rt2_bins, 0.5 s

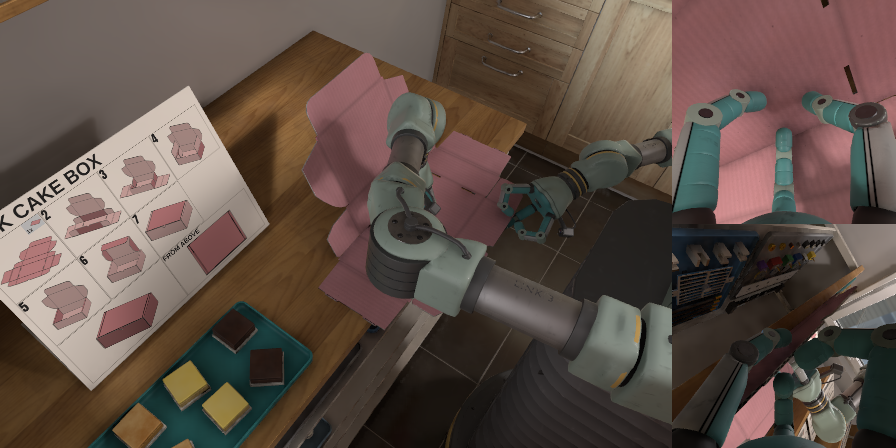R 376 -90 851, 44 82 -38, -19 49 85, 9, tips 0 0 147, 16 9 109, -16 9 108. L 539 28 883, 0 0 -100, -1 100 0, 39, tips 0 28 147, 24 -14 147, -24 -14 146. Base. Camera 246 633 1686, 37 -50 -78, -80 -61 1

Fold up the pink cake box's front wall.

0 128 128 128 128 128 128 238 128 128 128 128 128 128 128 128 128 128 127 119 127 127 130 184 128 128 128 128 128 128 128 128 128 128 128 128
